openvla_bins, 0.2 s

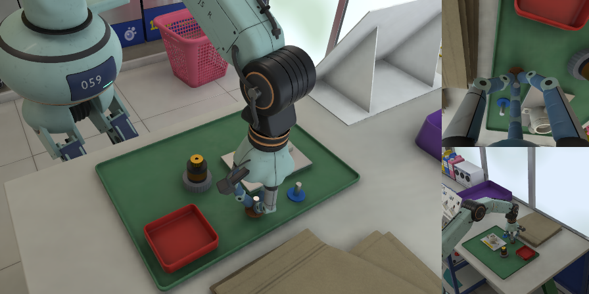R 63 97 625, -4 73 68, -29 -66 69, 6, tips 0 -10 146, 11 6 146, -9 6 147. Camera 531, 3 -73 -68

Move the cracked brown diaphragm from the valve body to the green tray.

128 131 130 128 128 128 0 128 128 128 128 128 128 128 128 128
